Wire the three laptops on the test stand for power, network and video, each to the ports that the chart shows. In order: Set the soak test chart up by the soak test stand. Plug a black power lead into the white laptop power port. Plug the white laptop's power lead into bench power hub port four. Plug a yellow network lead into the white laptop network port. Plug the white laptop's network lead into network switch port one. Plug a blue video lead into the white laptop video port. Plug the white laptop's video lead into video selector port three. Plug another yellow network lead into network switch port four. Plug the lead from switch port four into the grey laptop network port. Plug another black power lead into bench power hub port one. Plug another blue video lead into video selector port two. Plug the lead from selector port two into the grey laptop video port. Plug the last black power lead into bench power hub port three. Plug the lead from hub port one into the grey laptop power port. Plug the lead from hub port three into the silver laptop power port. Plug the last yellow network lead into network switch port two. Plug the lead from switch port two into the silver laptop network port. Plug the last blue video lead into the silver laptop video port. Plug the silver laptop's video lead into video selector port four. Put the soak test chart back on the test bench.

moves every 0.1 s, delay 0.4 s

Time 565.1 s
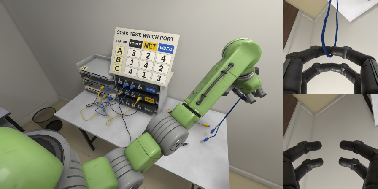C541 R647610290553579532449500586031t519477630i518524631m482523631r482477631e572616237 L608584344562577517474500596000t519504631i518495632m482495632r482505632e517582298 E525541

hold
hold
hold
hold
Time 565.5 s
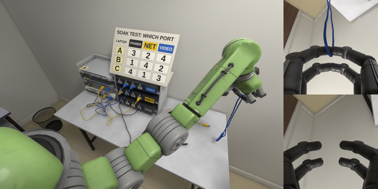C541 R647610290553579532449500586031t519477630i518524631m482523631r482477631e572616237 L608584344562577517474500596000t519504631i518495632m482495632r482505632e517582298 E525541

hold
hold
hold
hold
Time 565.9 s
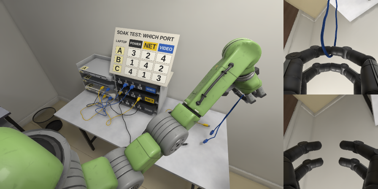C541 R647610290553579532449500586031t519477630i518524631m482523631r482477631e572616237 L608584344562577517474500596000t519504631i518495632m482495632r482505632e517582298 E525541

hold
hold
hold
hold
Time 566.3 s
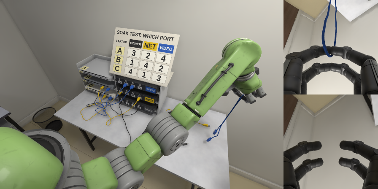C541 R647610290553579532449500586031t519477630i518524631m482523631r482477631e572616237 L608584344562577517474500596000t519504631i518495632m482495632r482505632e517582298 E525541

hold
hold
hold
L499501499
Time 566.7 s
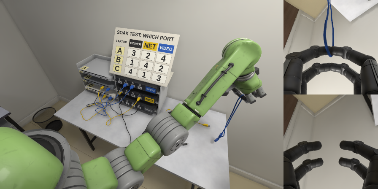C541 R647610290553579532449500586031t519477630i518524631m482523631r482477631e572616237 L608584344562577517474500596000t519504631i518495632m482495632r482505632e517582298 E525541

L500504499
L502509499
L503512499
L504514499
